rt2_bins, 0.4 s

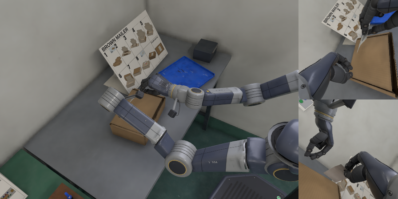R 655 161 193, 76 10 -64, 61 20 76, 0, tips 15 39 124, 23 50 125, 7 49 125, -10 43 56, -22 42 51. L 672 303 147, -2 2 -100, -85 52 3, 4, tips 15 -37 124, 24 -56 125, 6 -56 125, -10 -40 66, -22 -39 59. Base. Camera 137 635 922, 47 -46 -75, -74 -67 -6

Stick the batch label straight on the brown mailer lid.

0 129 139 128 128 128 128 255 128 128 128 128 128 128 128 128 128 128 128 128 128 128 128 128 128 128 128 128 128 245 128 128 128 128 128 128 128 128 128 128 128 128 128 128 128 128 128 128
